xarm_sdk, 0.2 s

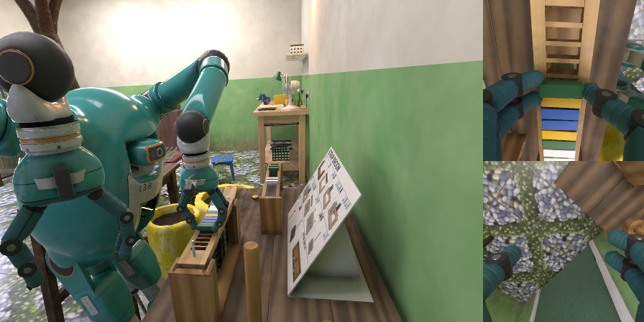R 310 -462 294, 0 0 -100, 68 74 0, 84, tips 0 -51 145, 12 50 147, -12 50 147. L 360 -151 177, 3 0 -100, -100 -4 -3, 37, tips 0 26 145, 12 -27 146, -12 -29 146. Base. Camera 589 -726 504, -21 94 -28, 98 20 -6
right.set_servo_cartesian([310.2, -462.2, 293.6, -179.9, -0.2, 137.5])
right.set_gripper_position(563)
right.move_thumb(0.0, -50.8, 144.9)
right.move_index(11.5, 50.0, 146.5)
right.move_middle(-11.5, 49.7, 146.6)
left.set_servo_cartesian([359.8, -150.8, 177.1, -178.5, 0.0, -87.8])
left.set_gripper_position(252)
left.move_thumb(0.0, 26.4, 145.4)
left.move_index(11.5, -27.4, 146.3)
left.move_middle(-11.5, -28.7, 146.0)
base.move(0.0, 0.0, 0.0)

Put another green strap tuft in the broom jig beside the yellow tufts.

right.set_servo_cartesian([310.3, -462.2, 293.5, -179.9, -0.2, 137.5])
right.set_gripper_position(567)
right.move_thumb(0.0, -51.1, 144.9)
right.move_index(11.5, 50.3, 146.4)
right.move_middle(-11.5, 50.7, 146.4)
left.set_servo_cartesian([359.8, -150.9, 177.4, -178.5, -0.1, -87.8])
left.set_gripper_position(159)
left.move_thumb(0.0, 27.5, 145.4)
left.move_index(11.5, -26.4, 146.3)
left.move_middle(-11.5, -27.7, 146.0)
